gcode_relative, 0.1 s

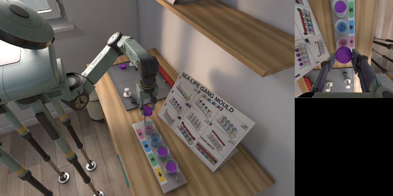R 533 -226 192, 0 1 -100, -100 7 1, 46. Base. Camera 308 -754 853, 27 64 -72, 92 -40 -1

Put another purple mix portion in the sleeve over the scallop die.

G91 G1 X0.7 Y-19.5 Z-14.1 A0.1 B-0.1 C1.2 S40.9
